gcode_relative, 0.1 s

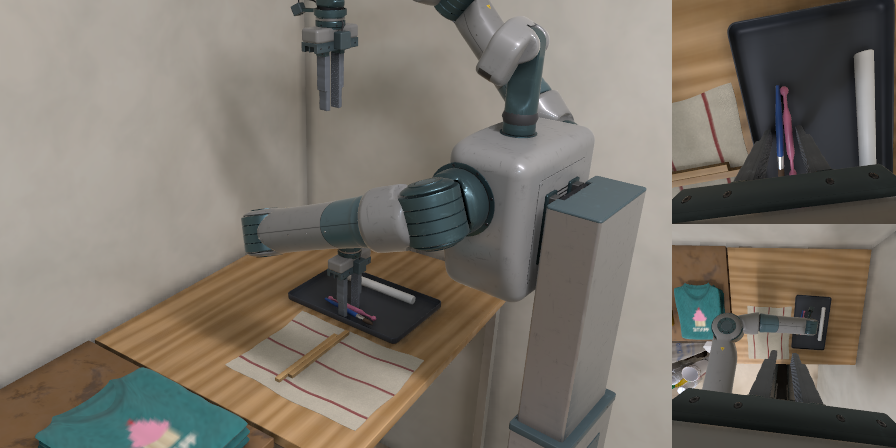R 482 61 612, 0 0 -100, 0 -100 0, 26. L 521 -54 17, 0 0 -100, 5 -100 0, 44. Base. Camera -514 1128 985, 61 -67 -42, -74 -68 0

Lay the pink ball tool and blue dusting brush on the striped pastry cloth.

T2 G91 G1 X0.6 Y0.0 Z0.0
